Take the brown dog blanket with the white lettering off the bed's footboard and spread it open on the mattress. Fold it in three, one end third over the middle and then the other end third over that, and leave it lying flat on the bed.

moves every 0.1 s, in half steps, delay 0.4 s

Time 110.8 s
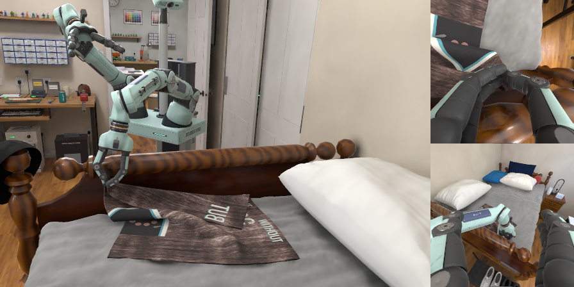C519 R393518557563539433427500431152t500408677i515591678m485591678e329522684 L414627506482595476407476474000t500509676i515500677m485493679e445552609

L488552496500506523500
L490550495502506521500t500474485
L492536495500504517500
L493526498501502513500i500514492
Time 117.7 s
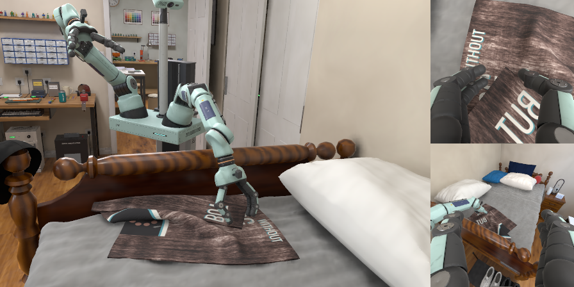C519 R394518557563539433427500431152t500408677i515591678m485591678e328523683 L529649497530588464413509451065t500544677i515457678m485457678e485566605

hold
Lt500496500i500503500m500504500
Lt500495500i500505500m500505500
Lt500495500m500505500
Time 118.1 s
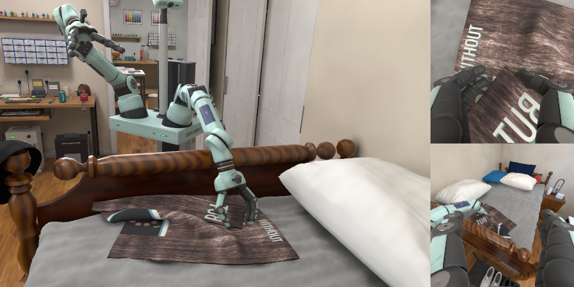C519 R393518557563539433427500431152t500408677i515591678m485591678e328523683 L530652497530588463414509450065t500544677i515457678m485457678e485568605

L500498500499500498500t500495500i500505500m500505500
Lt500495500i500505500m500505500
Lt500495500i500505500m500505500
Lt500495500i500505500m500505500
Lt500495500i500505500m500505500
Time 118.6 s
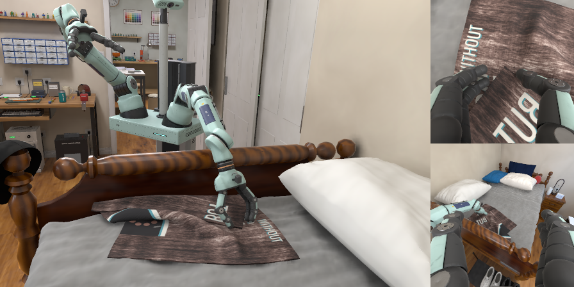C519 R393518557563539433427500431152t500408677i515591678m485591678e328523683 L530652497530588463414509450056t500540677i515461678m485461678e485568605

Lt500495500i500505500m500505500
L498500501t500495500i500504500m500505500
Lt500495500i500504500m500505500
Lt500495500i500504500m500506500
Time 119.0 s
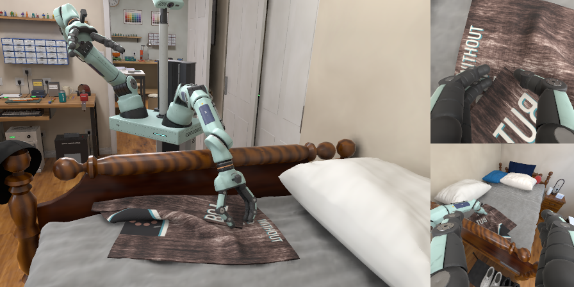C519 R393518557563539433427500431152t500408677i515591678m485591678e328523683 L530652497531588463414509450045t500534677i515467678m485467678e484567605

L500500500t500495500i500504500m500506500
Lt500495500i500504501m500506500
Lt500494500i500504501m500506500
Lt500494500i500505500m500507499
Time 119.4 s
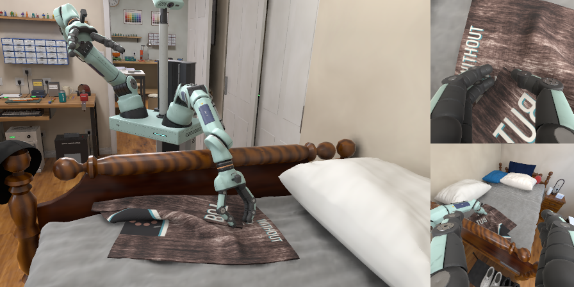C519 R393518557563539433427500431152t500408677i515591678m485591678e328523683 L529652497531588463414509450034t500528677i515472678m485472678e484567605

Lt500494500i500506500m500507499
Lt500494499i500506499m500507499
Lt500494500i500506500m500507500
Lt500495500i500506500
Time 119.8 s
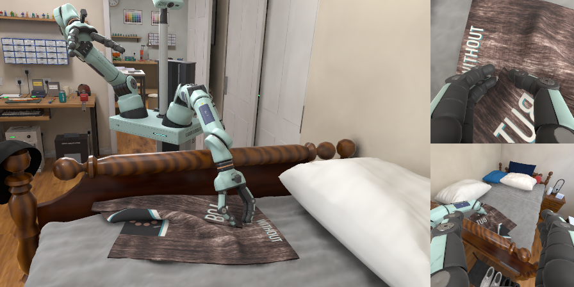C519 R393518557563539433427500431152t500408677i515591678m485591678e328523683 L530652497531588463414509450024t500522677i515476679m485476679e484567605

Lt500495500i500505500m500507499
Lt500495500i500506500m500508499
Lt500495500i500506500m500508499
Lt500495500i500505500m500508499
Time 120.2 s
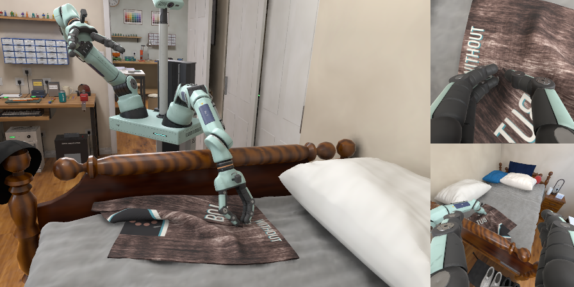C519 R393518557563539433427500431152t500408677i515591678m485591678e328523683 L530652497531588463414509450011t500515677i515483678m485481679e484567605

R500500500 Lt500495500i500506500m500502499
Lt500495500i500506500
Li500506500
Lt500494497i500505497m500509497
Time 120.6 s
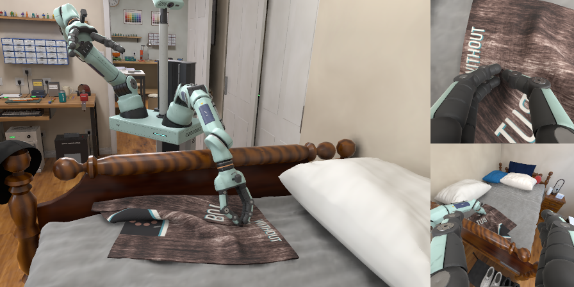C519 R393518557563539433427500431152t500408677i515591678m485591678e328523683 L530652497531588463414510450000t500510677i515490678m485485680e484567605

Lt500484491i500513493m500518494
Lt500475485i500520489m500526490
Lt500474484i500521489m500526489
hold
